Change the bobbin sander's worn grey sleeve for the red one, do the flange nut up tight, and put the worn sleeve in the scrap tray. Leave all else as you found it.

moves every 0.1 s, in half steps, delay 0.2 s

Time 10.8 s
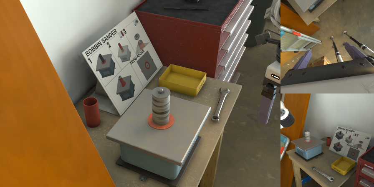C538 R576621390500600500575500566110e606600466

hold
B503499503
B513496511
B526492521
B538488532
B548486540
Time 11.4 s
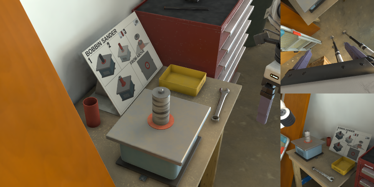C538 R574621390500600500574500567110e604600467

B556484547
B562483551
B564482553
B562483552
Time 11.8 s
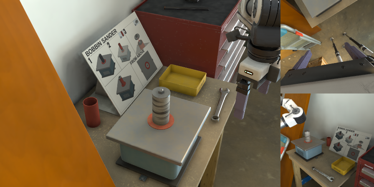C538 R560621395500600500565500576110e583600474

B558484549
B551486543
B542488535
B530491526
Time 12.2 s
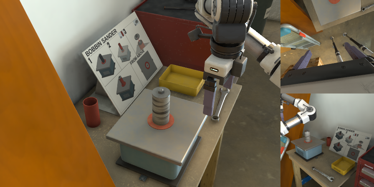C538 R542621400500600500554500584110e553600481

B518494516
hold
hold
hold
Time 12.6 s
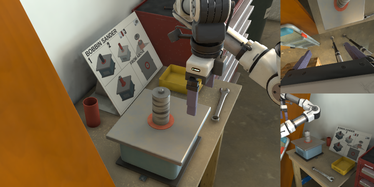C538 R533621401500600500548500588110e536600482

hold
hold
hold
hold
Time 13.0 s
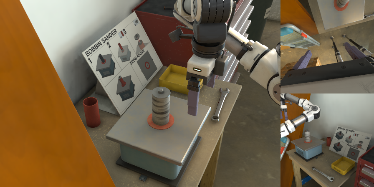C538 R534621400500600500548500588110e536600482

R498502506500508500500e519484512
R493502515500516500495e538470525
R491504522500528500500
R489506528500534500492
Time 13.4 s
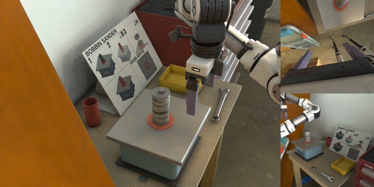C538 R533621401500600500551500586110e538599483

R486508531500538500500
R484508531500538500500
R486508531500538500500
R486510529500538500500
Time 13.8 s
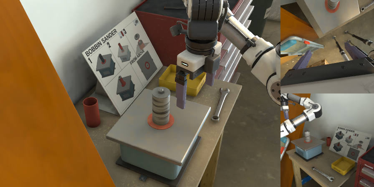C538 R531623407500600500571500571110e545596489

R486510529500540500491e538490525
R488508530500540500490
R488508530500538500500
R488508530500538500497
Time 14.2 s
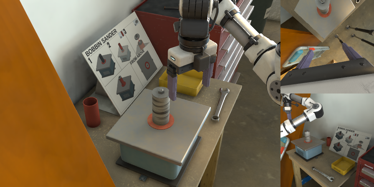C538 R528625413500600500588500548092e552595495

R486508531500538500500
R486508531500538500496
R486508529500538500500
R485506529501538503497
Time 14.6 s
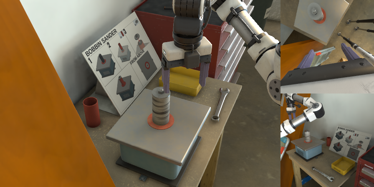C538 R525626420500600500597500522085e559594499

R484506531502538501500
R486508531500538500497
R486510529500538500500
R486508529500538500496
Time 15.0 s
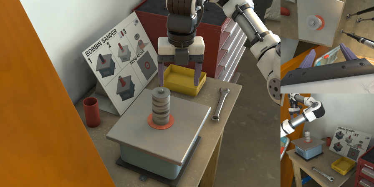C538 R522628426500600500600500495079e566592501

R486506531500538500500
R486506531500538500497
R486508531500540500500e511512512
R486508529500538500497e504522514
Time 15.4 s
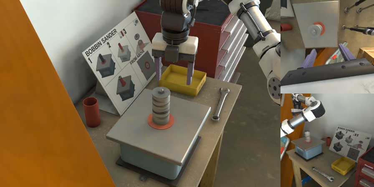C538 R519629432500600500595500467072e571591503

R486508531500538500500
R488508532502538501496
R488508530502538501500
R487508527499538502497
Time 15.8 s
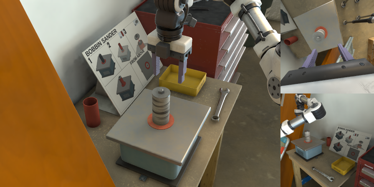C538 R517631439501600500582499442065e574593505

R485508529500538500500e513502506
R486506531500538500500e499522510
R488504525500532500500
R490504518500522500500
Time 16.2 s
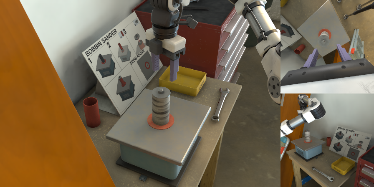C538 R514633445500600500563500422062e578592506

R495502509502512501500
R499502502502504501503
R500500500500500500500
R500500500
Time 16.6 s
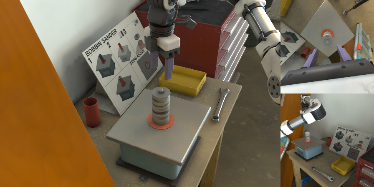C538 R512633448500600500551500414062e578593507

hold
R500500500500500500495
R500500500
hold
R500500500500500500505
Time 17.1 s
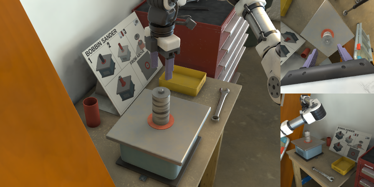C538 R512633448500600500551500414065e578593507

hold
hold
R501502498500508500500
R501504498500516500500
R500506500500526500503
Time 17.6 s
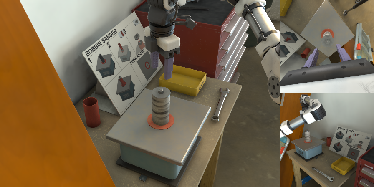C538 R512633448500600500551500414060e578593507

R500506500500534500500e505494497
R500508500500538500500e499506502
R500508500500538500497e494516506
R500508500500538500500
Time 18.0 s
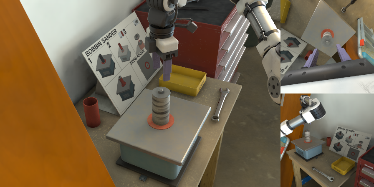C538 R512634448500600500535500406060e579592506

R501508498500538500493e503496499
R501508498500538500500e499504502
R500508500500538500500e494516506
R500508500500538500500
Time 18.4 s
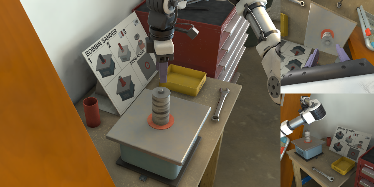C538 R512636448500600500508500400056e579593507

R500508500500538500497e503496499
R500506500500538500500e499504502
R500508500500536500500e492516506
R500508500500536500500
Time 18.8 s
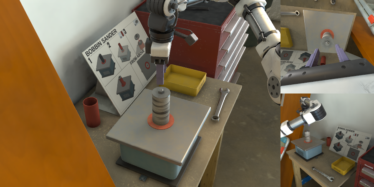C538 R512638448500600500480500402053e579594507

R500508500500538500500
R501506498500538500500e506490495
R501508498500538500497e500502500
R500508500500538500500e499504502
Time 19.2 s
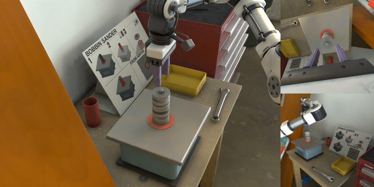C538 R512639448500600500455500411053e579594508

R502508501500538500506e499506504
R502508501500538500500e499504502
R500508500500538500500e497508503
R500508500500538500500e497504501
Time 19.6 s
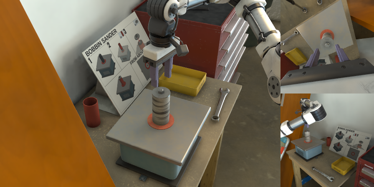C538 R512641448500600500432500427053e579595508

R501508498500538500500e495508503
R500508500500538500500
R500508500500538500497e503496499
R500508500500538500507e497504501
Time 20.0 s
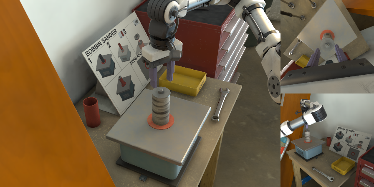C538 R513643447500600500414500448049e578596508

R501508498500536500500e492518504
R501508498500536500500
R500508500500536500500
R500504500500530500500
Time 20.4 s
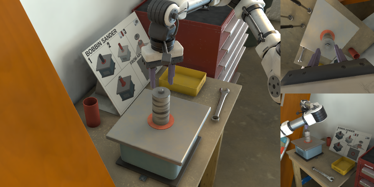C538 R513644447500600500404500473046e578597509

R500504500500522500503e503496499
R500504500500512500500
R500502500500504500495
hold
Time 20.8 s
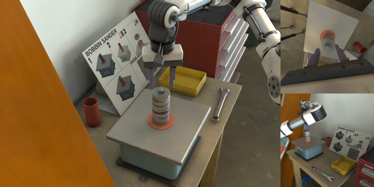C538 R513646447500600500400500495049e579596508

hold
R500500500500500500505
hold
hold
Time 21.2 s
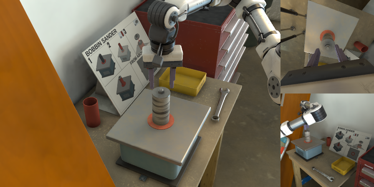C538 R513646447500600500400500497045e579596508

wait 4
R500504500
R499508502
R499510502
R497512501500498500500
R497514501
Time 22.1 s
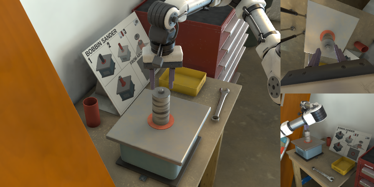C538 R513647447500600500400500497044e579596508

R497516501
R499514502
R501510503
hold
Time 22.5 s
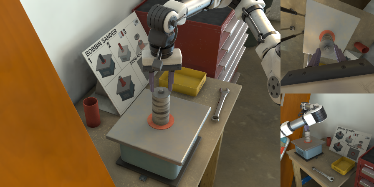C538 R512649448500600500400500496044e579597509

R500502500
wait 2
R500500500500500500460
R500500500500500500460
R500500500500500500460
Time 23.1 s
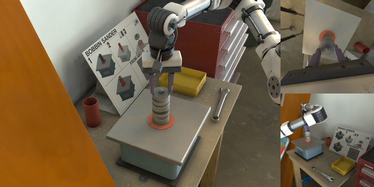C538 R512651448500600500400500496044e579598509

R500500500500500500462
hold
hold
hold
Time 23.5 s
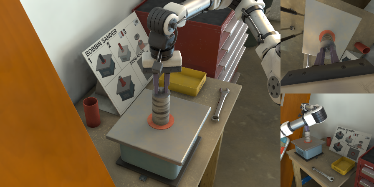C538 R512651448500600500400500496019e579598509

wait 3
R500500500500494500500
R500500500500488500500
R500500500500484500500
R500500500500482500500
R500500500500480500500
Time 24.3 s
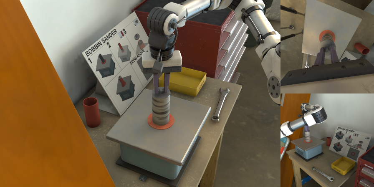C538 R512651448500600500400500493018e579598509

R500500500500480500500
R500498500500484500500
hold
hold
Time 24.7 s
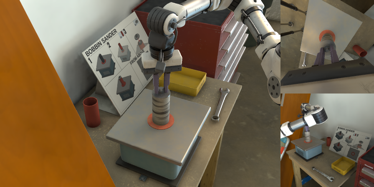C538 R512651448500600500401500485019e578599509

hold
hold
R501498498
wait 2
R501498498500484500500
R501498498500476500500
R501498498500474500500
R501498498500476500500
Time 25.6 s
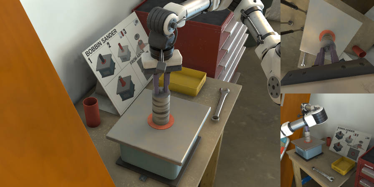C538 R512651448500600500402500481019e578599509

R500498500500482500500
R500498500
hold
hold
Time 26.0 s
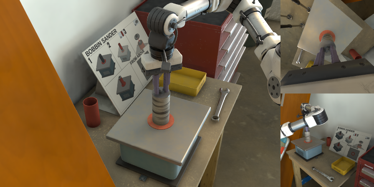C538 R512651448500600500405500469020e577601510

R500498500500494500524
hold
hold
hold
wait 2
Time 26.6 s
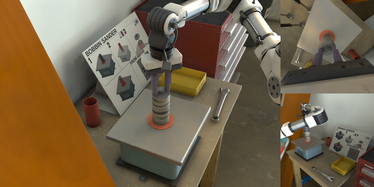C538 R512651448500600500406500467037e577601510

hold
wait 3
R500502500
hold
hold
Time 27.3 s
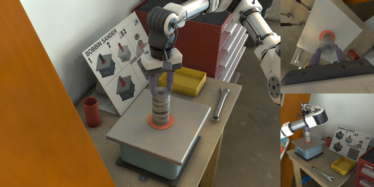C538 R512651448500600500406500466044e577601510

hold
R502484501500492500500
R501466503500484500500
R505454506500474500500e500500500
R506456506500466500500
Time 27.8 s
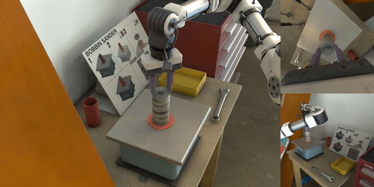C538 R512650448500600500407500464044e577601510

R512472510500460500500
R516490516500460500500
R524500524500460500500e525518514
R530504531500462500500e546502513
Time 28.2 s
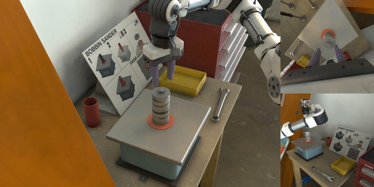C538 R514642449500600500417500444044e578602510

R539506536500462500500
R544506541500462500500e567506513
R546506546500460500500e575502509
R550506547500460500500e582496505
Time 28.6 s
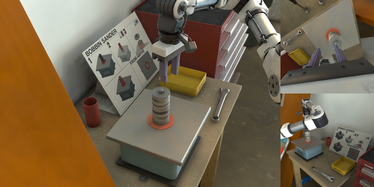C538 R520642455500600500436500423044e586605513

R554506549500460500500e585504504
R554508549501462498500e587502498
R550510547501462498500e582506494
R547512544500460500500e578504491
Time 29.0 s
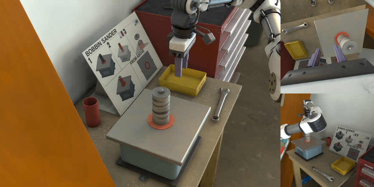C538 R530643465500600500461500408044e603605515

R545512544500460500500e575506490
R544516541500462500500e572506485
R544520541500462500500e569510482
R544524541500460500500e567508479
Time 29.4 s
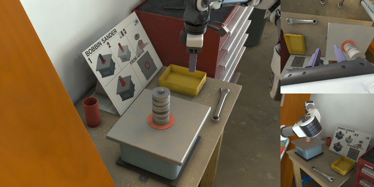C538 R540646475500600500488500401044e620607514

R544528541501460498500e567512479
R545534542502460501500e563526480
R545540542500460500500e564524476
R543542543500462500500e560524475
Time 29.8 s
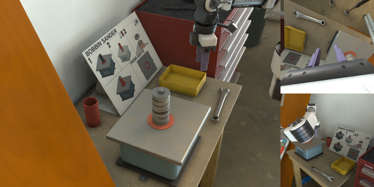C538 R549651483500600500516500401044e634609510

R542546541500462500500
R542550539500460500500
R541554536501460498500
R539558536503460499500e546532475
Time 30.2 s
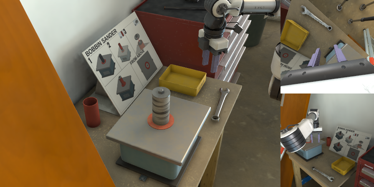C538 R558659492500600500543500410044e647616505

R537560535502462501500e544512468
R537562535500462500500
R534564532500460500500
R529568528500460500500
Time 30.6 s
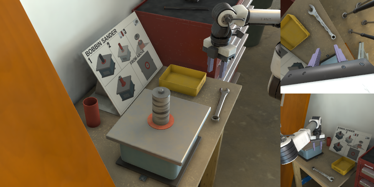C538 R567672499500600500567500426044e656624500

R525578527502462501500
R524584524502462501500
R519574519500468500500
R513556511500478500500
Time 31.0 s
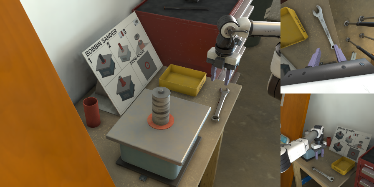C538 R573686506500600500585500447044e663633495

R506530506500488500500
R501510503
hold
hold
